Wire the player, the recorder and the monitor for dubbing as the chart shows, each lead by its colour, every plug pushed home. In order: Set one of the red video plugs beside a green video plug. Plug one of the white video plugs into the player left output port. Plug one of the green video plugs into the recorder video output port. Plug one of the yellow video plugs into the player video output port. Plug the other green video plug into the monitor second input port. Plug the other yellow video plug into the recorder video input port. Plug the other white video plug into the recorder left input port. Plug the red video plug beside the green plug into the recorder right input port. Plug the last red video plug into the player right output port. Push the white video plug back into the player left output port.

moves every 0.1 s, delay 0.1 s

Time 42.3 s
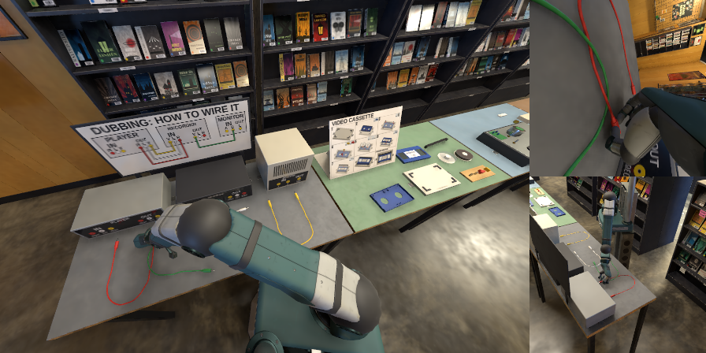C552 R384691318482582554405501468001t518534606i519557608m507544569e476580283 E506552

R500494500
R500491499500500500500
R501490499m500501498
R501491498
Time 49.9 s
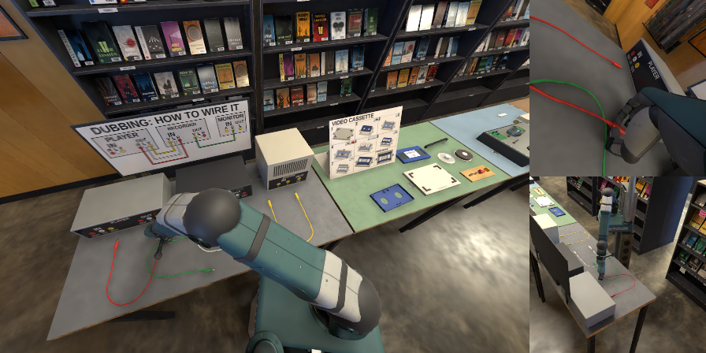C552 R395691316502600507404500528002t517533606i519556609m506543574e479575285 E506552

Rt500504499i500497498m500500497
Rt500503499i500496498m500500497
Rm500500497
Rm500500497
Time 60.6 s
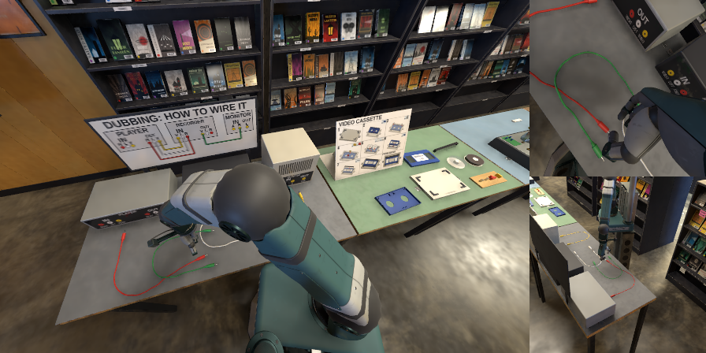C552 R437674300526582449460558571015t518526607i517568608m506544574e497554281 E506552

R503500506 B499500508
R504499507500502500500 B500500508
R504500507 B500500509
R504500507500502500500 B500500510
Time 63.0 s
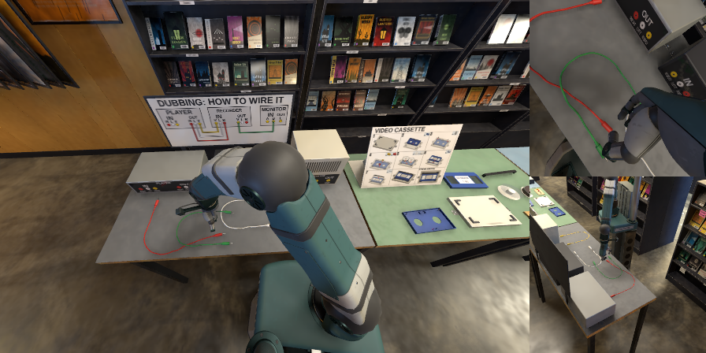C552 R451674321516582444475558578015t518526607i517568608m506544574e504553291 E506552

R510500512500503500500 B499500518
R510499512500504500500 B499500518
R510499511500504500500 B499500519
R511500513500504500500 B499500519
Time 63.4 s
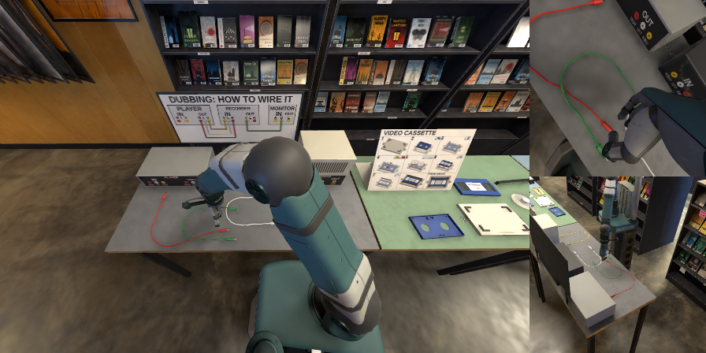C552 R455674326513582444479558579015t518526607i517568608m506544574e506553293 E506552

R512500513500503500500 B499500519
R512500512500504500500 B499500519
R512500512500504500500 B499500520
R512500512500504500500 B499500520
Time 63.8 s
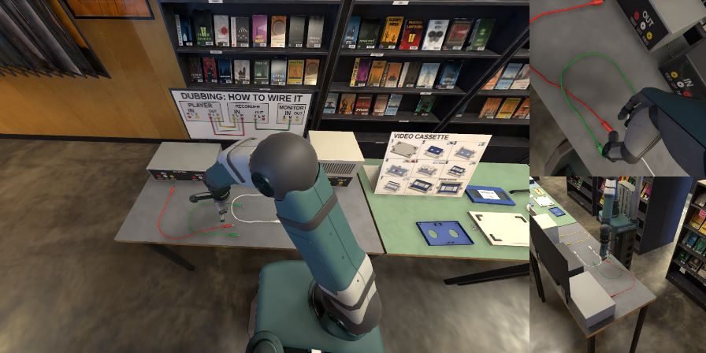C552 R459674330510582443482558580015t518526607i517568608m506544574e508553295 E506552

R512500512500503500500 B499500521
R514500513500504500500 B499500521
R514500513500504500500 B499500521
R514499513500504500500 B500500521
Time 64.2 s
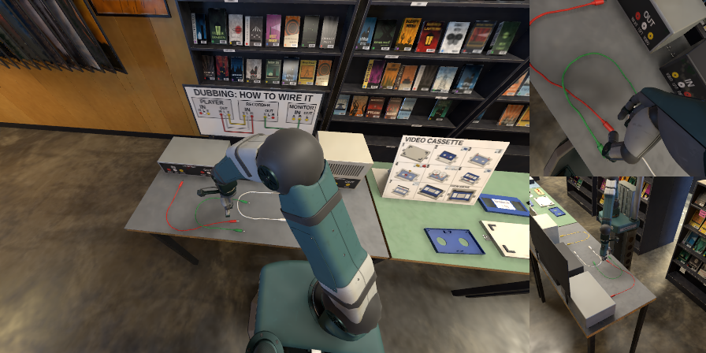C552 R464674336507582442487558581015t518526607i517568608m506544574e511553297 E506552

R514500513500504500500 B499500522
R515500512500504500500 B499500522
R515500512500504500500 B499500522
R516499512500504500500 B499500522
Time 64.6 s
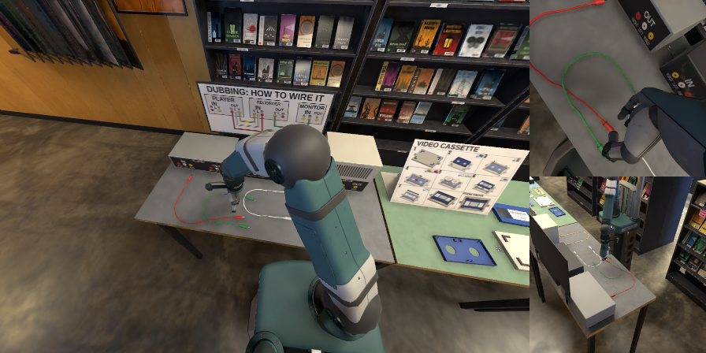C552 R470674341503582442492558581015t518526607i517568608m506544574e514552300 E506552

R516500513500504500500 B499500523
R516500512500505500500 B499500523
R516500512500505500500 B499500524
R517500512500504500500 B499500523
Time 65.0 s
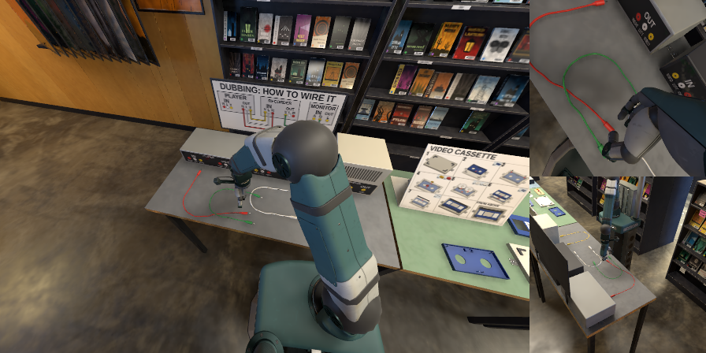C552 R475674346500582442497558582015t518526607i517568608m506544574e517552302 E506552

R518500511500504500500 B499500524
R518500511500505500500 B499500524
R519500512500505500500 B499500524
R519500512500505500500 B499500524
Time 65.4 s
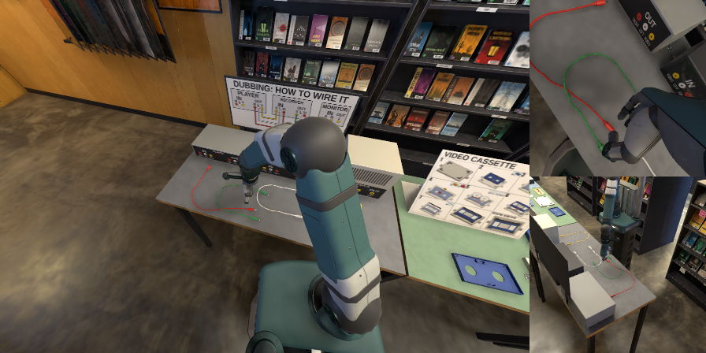C552 R482674350496582442502558582015t518526607i517568608m506544574e520552303 E506552

R519500511500505500500 B499500524
R519500510500505500500 B499500525
R519500510500504500500 B499500525
R520500510500504500500 B499500525
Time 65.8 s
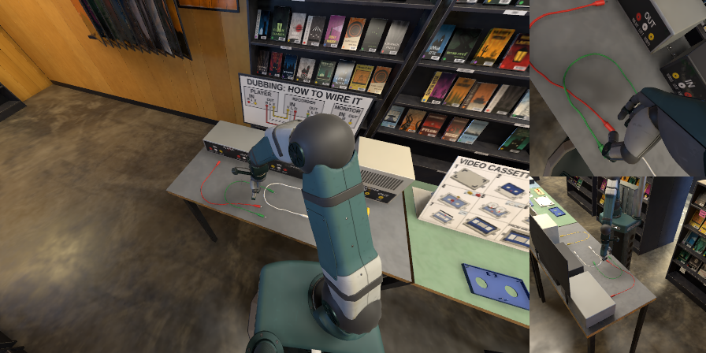C552 R490674355492582443508558581015t518526607i517568608m506544574e524552305 E506552

R521500510500505500500 B499500525
R521500510500505500500 B499500526
R521500509500505500500 B499500526
R521500509500505500500 B499500526
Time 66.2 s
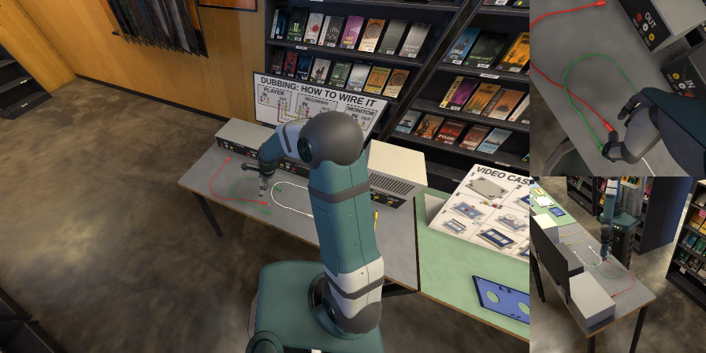C552 R499674360488582443514558580015t518526607i517568608m506544574e528552307 E506552

R521500508500505500500 B499500526
R522500508500505500500 B499500526
R522500508500505500500 B499500526
R523500508500505500500 B498500526
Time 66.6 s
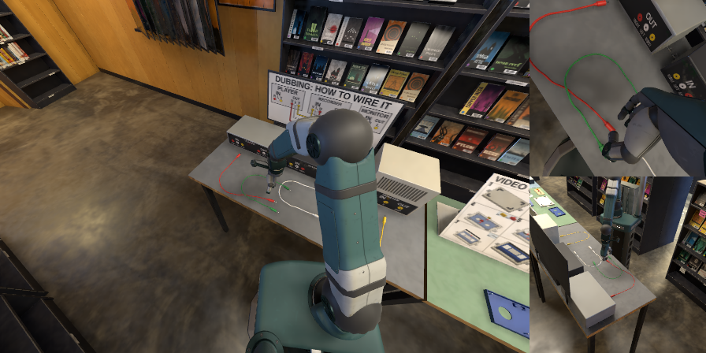C552 R507674363484582444519558579015t518526607i517568608m506544574e532552308 E506552

R523500507500505500500 B498500527
R523500506500505500500 B499500527
R523500506500505500500 B499500527
R523500507500505500500 B499500527
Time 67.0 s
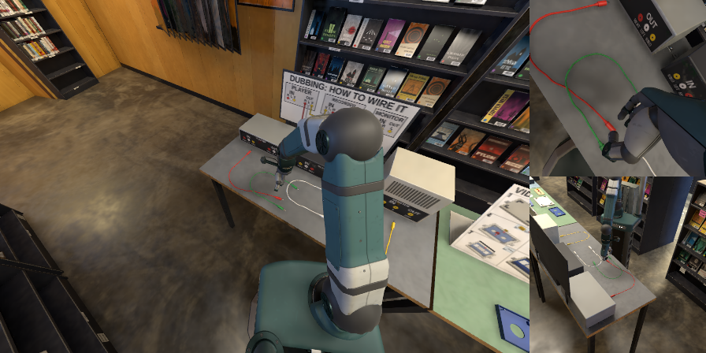C552 R517674366480582446526558577015t518526607i517568608m506544574e537552310 E506552

R524500506500505500500 B499500527
R524500505500506500500 B499500527
R524500505500506500500 B499500527
R524499504500505500500 B499500527
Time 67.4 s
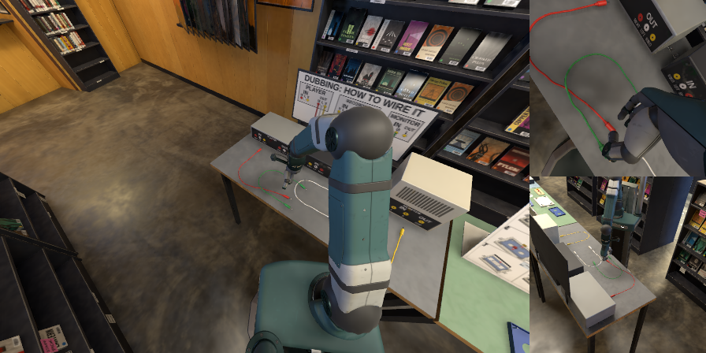C552 R526674368475582448532558575015t518526607i517568608m506544574e541552311 E506552

R524499504500505500500 B499500527
R525500504500505500500 B498500527
R525500503500505500500 B498500528
R524500502500505500500 B499500528
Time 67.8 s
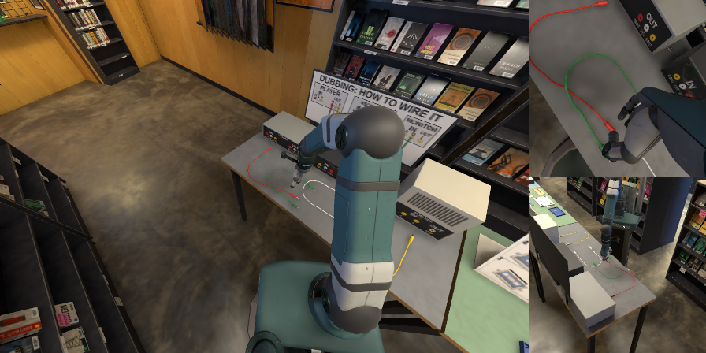C552 R536674370472582449537558573015t518526607i517568608m506544574e546552311 E506552

R524500502500506500500 B499500528
R525501502500506500500 B499500527
R526500501500505500500 B499500527
R525499500500505500500 B499500527
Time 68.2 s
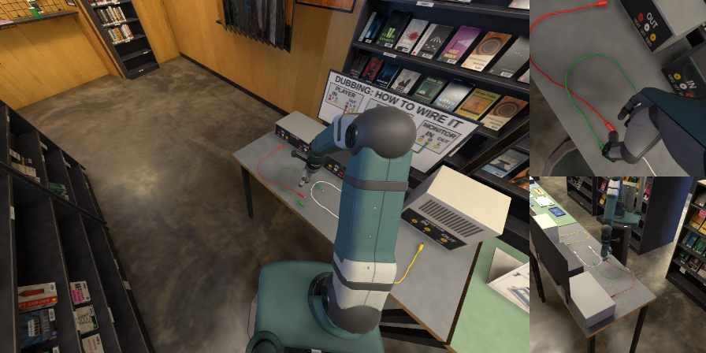C552 R546674371468582452543558569015t518526607i517568608m506544574e550552311 E506552

R525500500500505500500 B499500528
R525500500500506500500 B499500528
R524500499500506500500 B499500528
R525500499500505500500 B498500527
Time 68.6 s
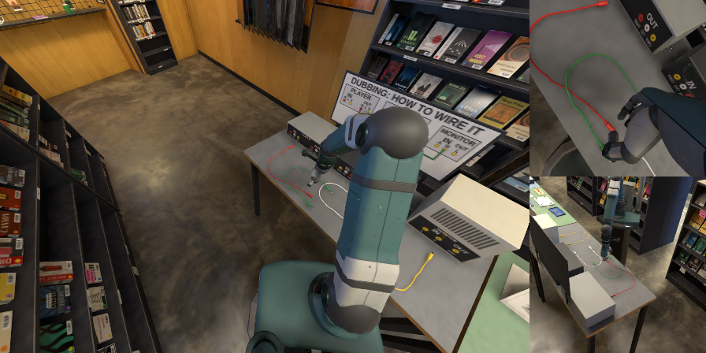C552 R556674371464582455549558566015t518526607i517568608m506544574e555553311 E506552

R525500497500505500500 B498500527
R525500497500505500500 B499500527
R524500497500506500500 B499500528
R525500497500506500500 B499500528
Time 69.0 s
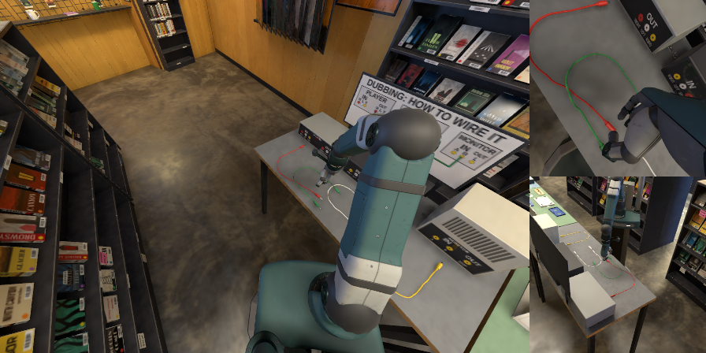C552 R566674370461582457553558562015t518526607i517568608m506544574e560553311 E506552

R524500496500505500500 B499500527
R524500495500505500500 B499500527
R525500496500505500500 B499500527
R525500495500505500500 B499500527
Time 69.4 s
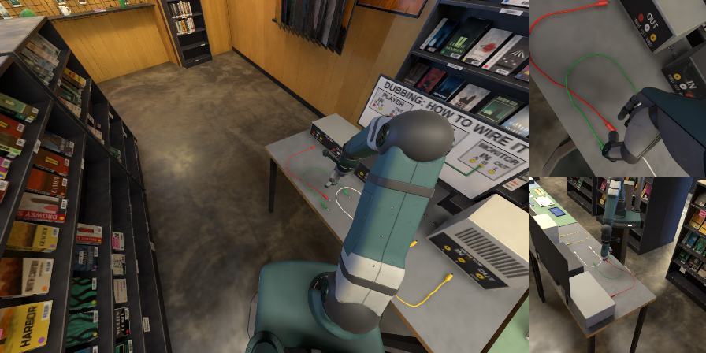C552 R576674369458581461558558557015t518526607i517568608m506544574e564553310 E506552

R524500494500505500500 B499500527
R523500494500506500500 B498500527
R523500493500506500500 B499500527
R523500493500505500500 B499500527
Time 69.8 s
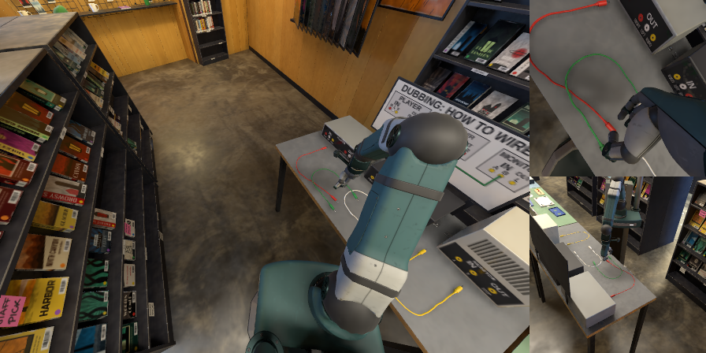C552 R585674367455582464562558552015t518526607i517568608m506544574e569554308 E506552

R523500493500505500500 B499500527
R523500492500505500500 B498500526
R523500491500505500500 B499500526
R523500491500505500500 B499500526
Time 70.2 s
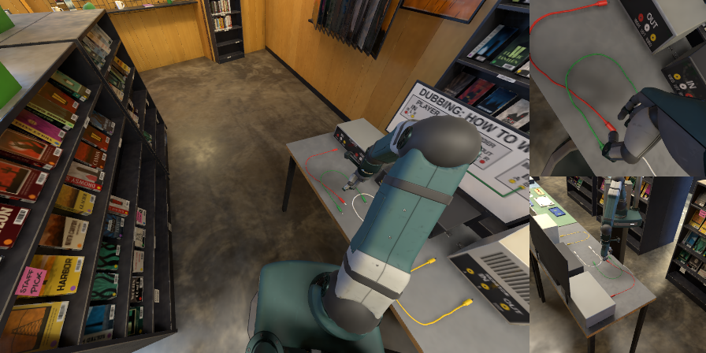C552 R594674364452581467566558548015t518526607i517568608m506544574e572554307 E506552

R522500492500505500500 B499500526
R521500491501505500500 B499500526
R521499490501505500500 B499500526
R522500490500505500500 B499500526
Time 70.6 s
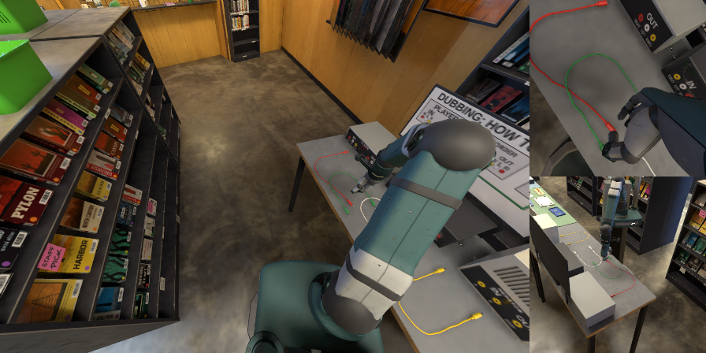C552 R604674360450582471570558543015t518526607i517568608m506544574e577554305 E506552

R522500490500505500500 B499500525
R521500489500505500500 B499500525
R520500489500505500500 B499500525
R519500489500505500500 B499500525
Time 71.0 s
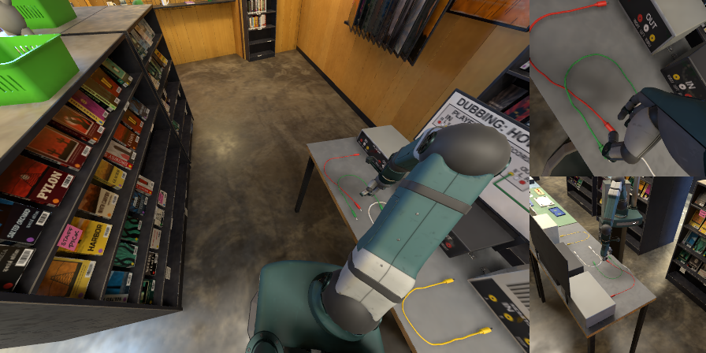C552 R612674356448582475572558538015t518526607i517568608m506544574e581555303 E506552

R519500488500505500500 B499500525
R519500488500505500500 B499500524
R519500487500505500500 B499500524
R519500487500505500500 B498500524
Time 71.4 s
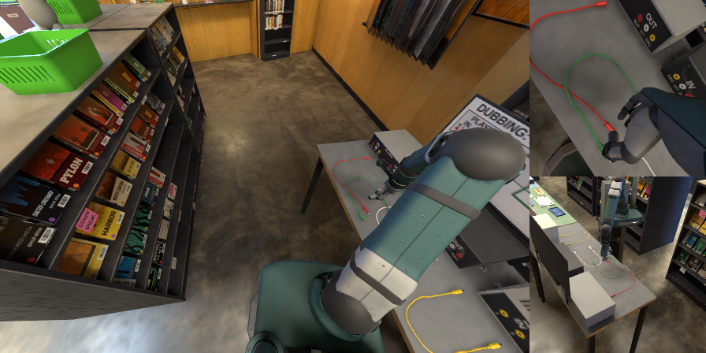C552 R620674351446582479575558532015t518526607i517568608m506544574e585555301 E506552

R518500488500505500500 B498500524
R517500488500505500500 B499500524
R517500487500504500500 B500500523
R517500487500504500500 B499500523
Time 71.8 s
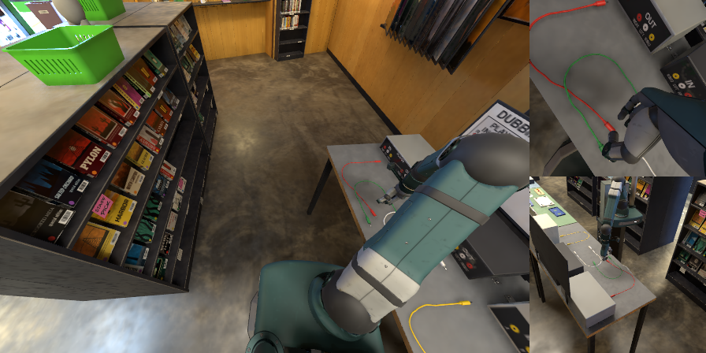C552 R627674347445582482577558527015t518526607i517568608m506544574e587556299 E506552

R517500486500505500500 B499500523
R516500486500505500500 B499500523
R516500487500505500500 B499500522
R515500488500504500500 B499500522
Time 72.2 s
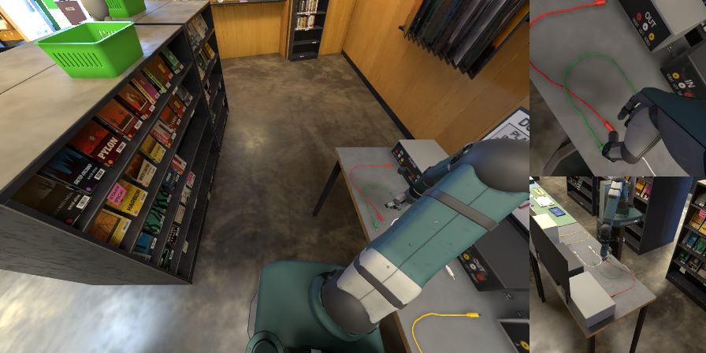C552 R634674341444582486579558522015t518526607i517568608m506544574e591556296 E506552

R515499486500504500500 B499500522
R514500486500504500500 B499500521
R514500486500505500500 B499500521
R514500486500504500500 B499500521
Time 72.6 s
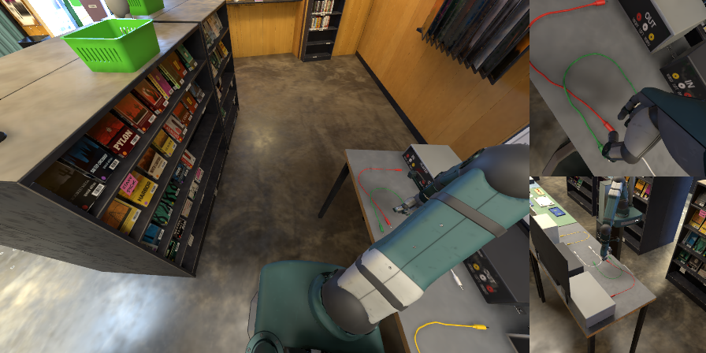C552 R640674336443582490580558517015t518526607i517568608m506544574e594557293 E506552

R513500486500504500500 B499500521
R513500486500504500500 B499500520
R513500486500504500500 B499500520
R512500486500504500500 B499500519
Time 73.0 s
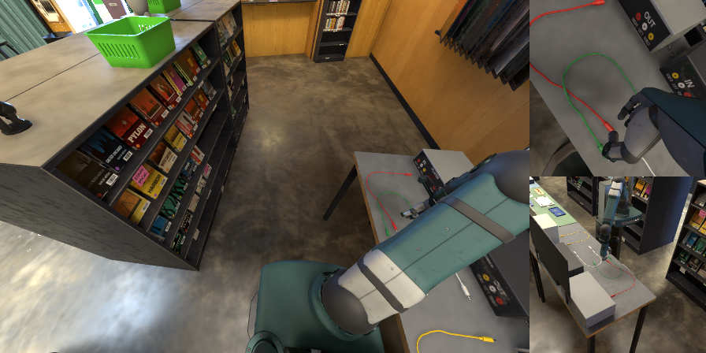C552 R646674330443582493581558512015t518526607i517568608m506544574e596557290 E506552

R512500486500504500500 B499500519
R512500486500504500500 B499500519
R511500487500504500500 B499500519
R510500487500504500500 B500500519
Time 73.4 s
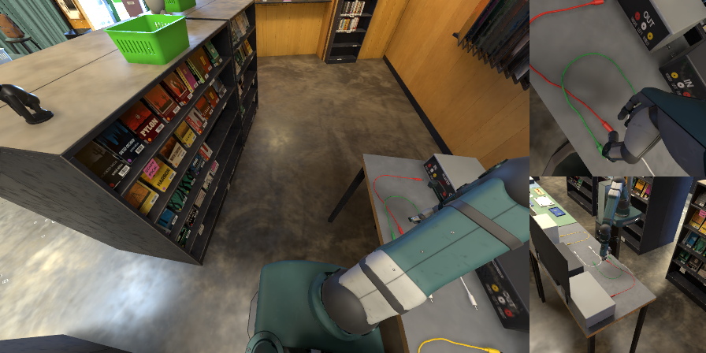C552 R651674324442582497581558507015t518526607i517568608m506544574e599558287 E506552

R510500487500504500500 B500500518
R510500487500503500500 B499500517
R510500486500503500500 B499500517
R510499486500503500500 B499500517
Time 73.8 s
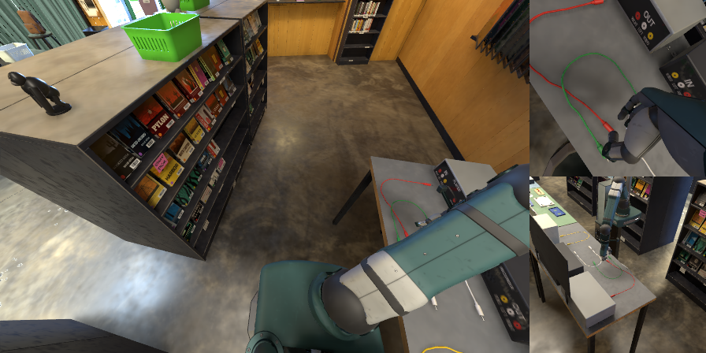C552 R655674319442581499581558503015t518526607i517568608m506544574e600558285 E506552

R509500488500504500500 B499500517
R508500488500504500500 B499500516
R507500487500503500500 B500500516
R508500487500503499500 B500500515
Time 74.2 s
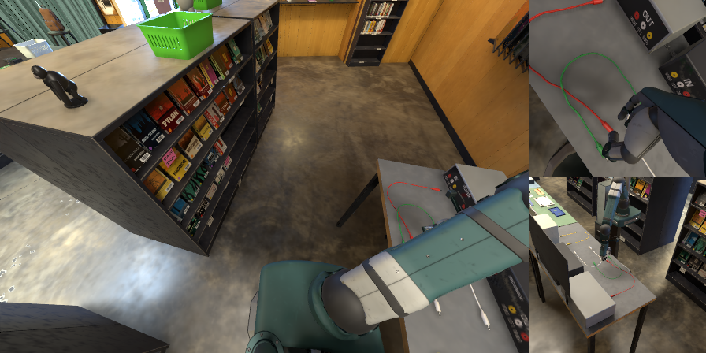C552 R658674315442581502581558499015t518526607i517568608m506544574e602559283 E506552

R508500488500503500500 B499500515
R507500488500503500500 B499500515
R507500488500503500500 B499500515
R506500489500503500500 B500500514
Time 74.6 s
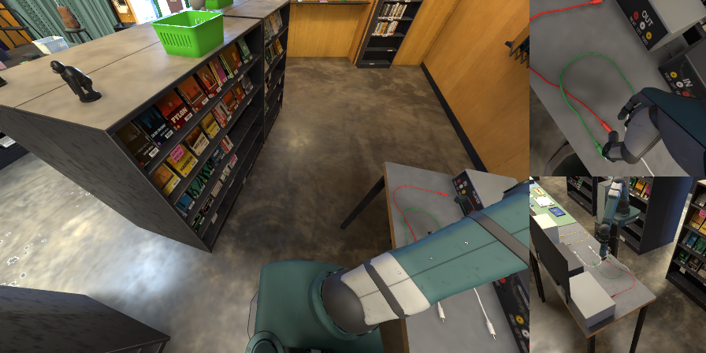C552 R661674309442582505582558495015t518526607i517568608m506544574e603559280 E506552

R506500489500503500500 B499500513
R506500488500503500500 B499500513
R506500489500503500500 B499500513
R506500489 B500500512
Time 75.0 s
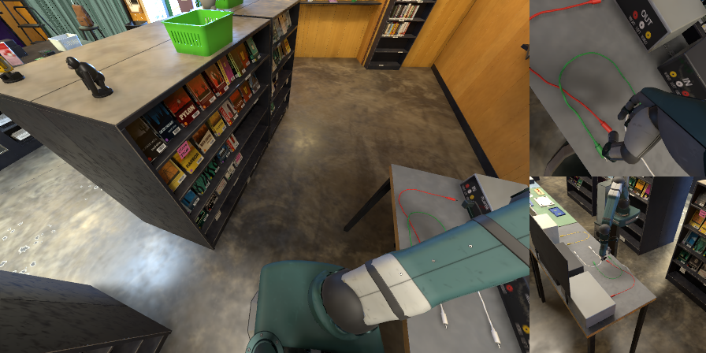C552 R664674305443582508581558492015t518526607i517568608m506544574e604559278 E506552

R506500490500502500500 B500500511
R505500490500503500500 B500500511
R504500490 B499500511
R504500491500502500500 B499500511
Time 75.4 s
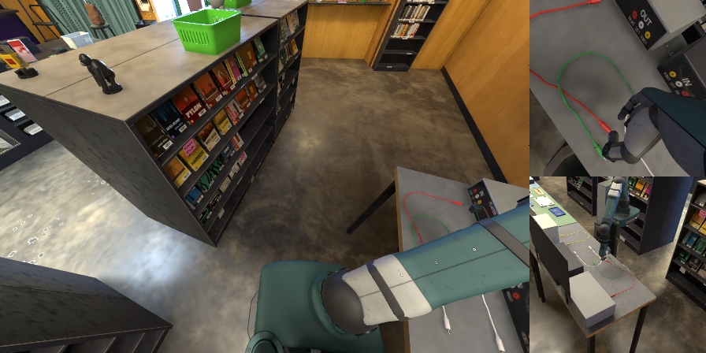C552 R666674301443582510581558489015t518526607i517568608m506544574e606560276 E506552

R504500491500502500500 B500500510
R504500492500502500500 B500500510
R504500492500502500500 B500500509
R504500491500502500500 B499500509
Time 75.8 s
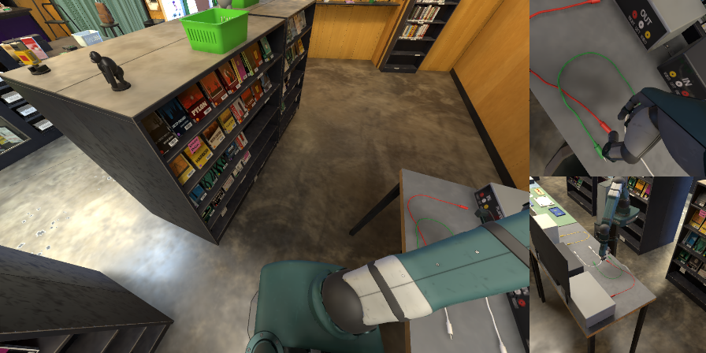C552 R668674297443582511580558487015t518526607i517568608m506544574e606560274 E506552

R503499491500502500500 B499500509
R503500493500502500500 B499500508
R503500494 B500500508
R503500493500502500500 B500500507
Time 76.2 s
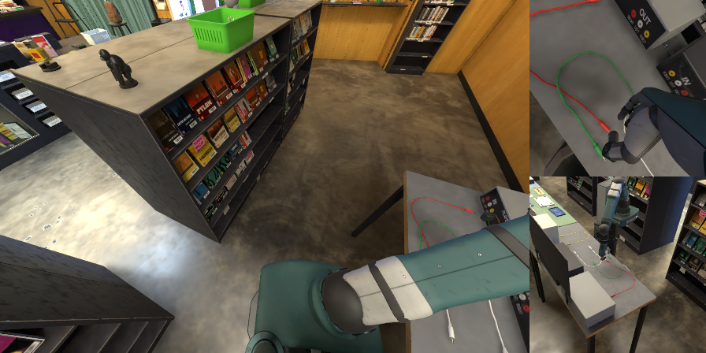C552 R669674294444582513580558484015t518526607i517568608m506544574e607560272 E506552

R503500493 B500500507
R503500493500502500500 B500500506
R502500494 B500500506
R502500495500501500500 B500500505
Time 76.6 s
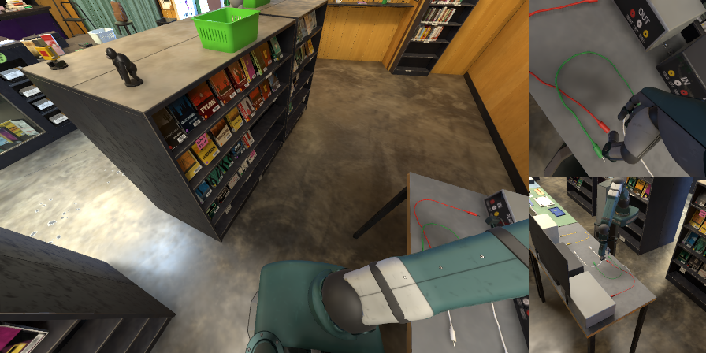C552 R670674291444581514580558482015t518526607i517568608m506544574e607560271 E506552

R501500495 B500500505
R502500495500501500500 B500500504
R502500496 B499500504
R502500496500501500500 B499500503
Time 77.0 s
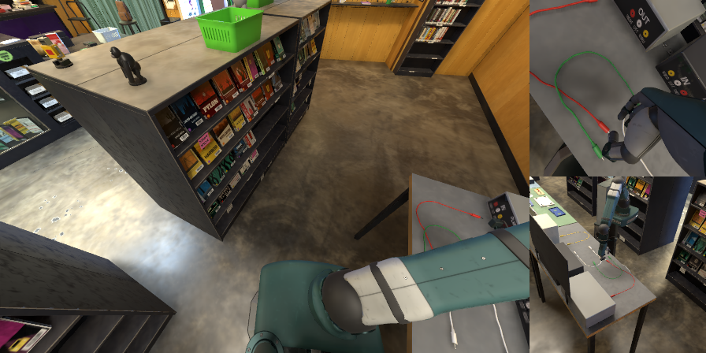C552 R671674289444582515579558481015t518526607i517568608m506544574e608560270 E506552

R501500496500501500500 B500500503
B500500503
R500500499
R500500498500501500500 B500500502
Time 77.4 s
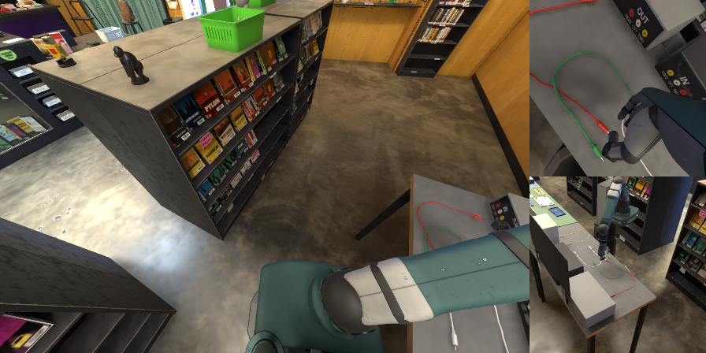C552 R672674288444582515579558481015t518526607i517568608m506544574e608561269 E506552

R501499497
R501500498
R500500498
R498500497 B502500497
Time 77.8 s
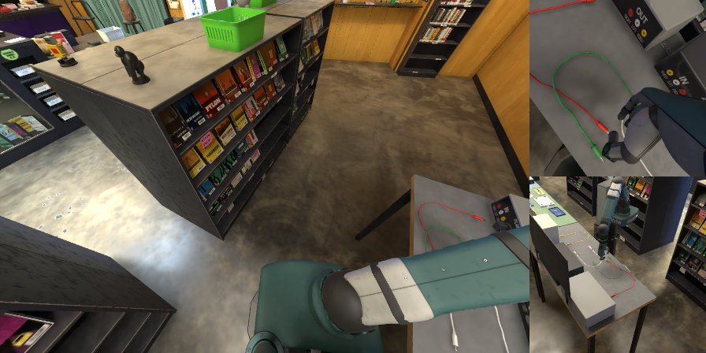C552 R672674287444582516579558480015t518526607i517568608m506544574e608561269 E506552

R498500496 B506500493
R498500495500499500500 B510500488
R498500494 B511500485
R497499494500499500500 B511500484
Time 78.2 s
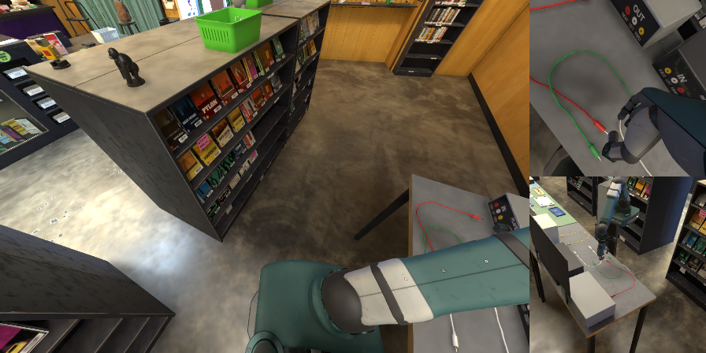C552 R671674285444581515579558480015t518526607i517568608m506544574e608560268 E506552

R496499496500498500500 B510500486
R497500501 B507500491
R497501506500498500500
R497500508500498500500
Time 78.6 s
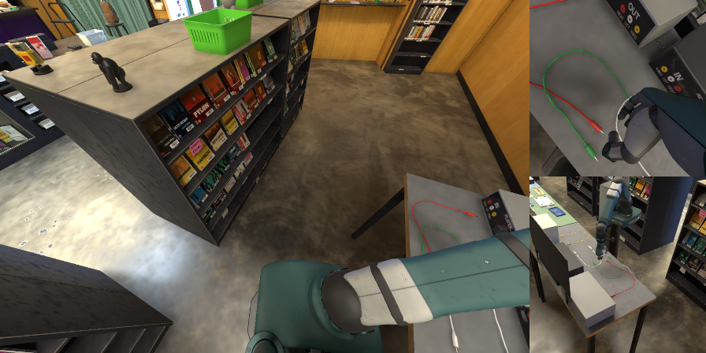C552 R670674284444582514580558482015t518526607i517568608m506544574e607559267 E506552

R497499507
R498500506500499500500
hold
hold
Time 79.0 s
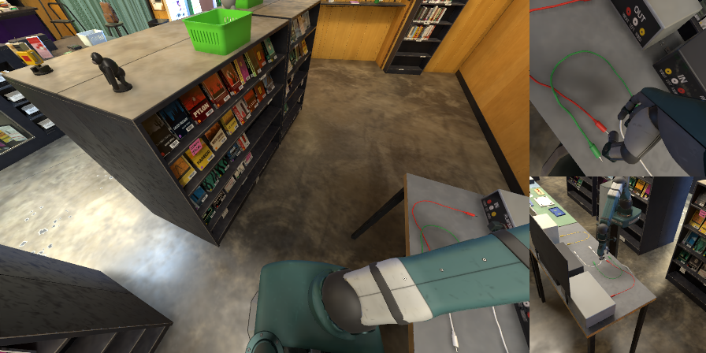C552 R669674287444582513580558483015t518526607i517568608m506544574e607559269 E506552

hold
R500500494500500498500
R501501487501499495500
R502501481501499493500
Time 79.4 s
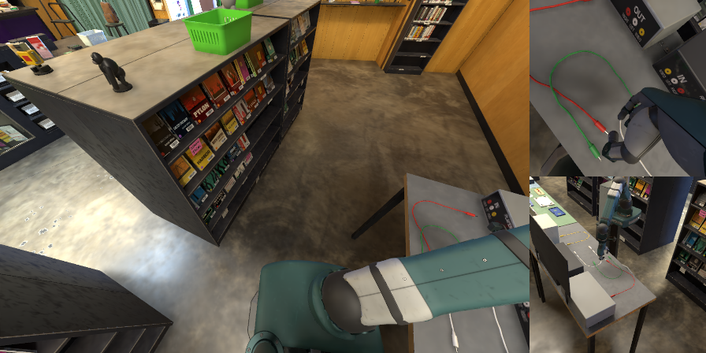C552 R669674286445583513581556484015t518526607i517568608m506544574e606559269 E506552

R502500478501499493500
R503501475500499492500
R503502470500499490500
R504501467499499488500
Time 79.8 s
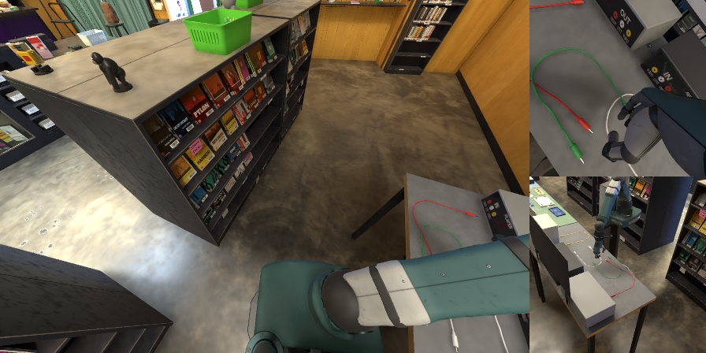C552 R670675278453587513586549485014t518526607i517568608m506544574e604556265 E506552

R504500464498499487500
R505500461497498487500
R505501459496498487500
R504502459496499487500
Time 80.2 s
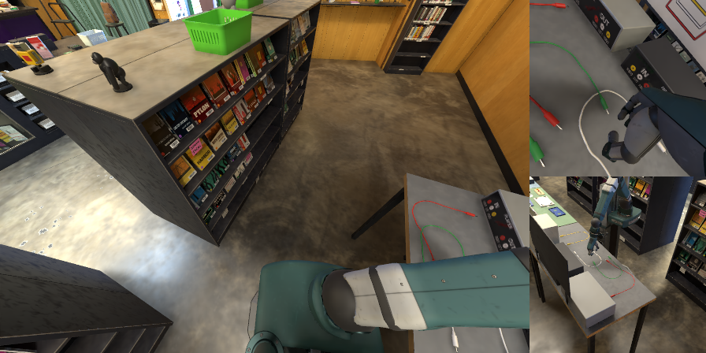C552 R673676262470595510594531487014t518526607i517568608m506544574e601553259 E506552

R503501461495499487500
R503501465495499488500
R503501468495499490500
R502502472495499491500
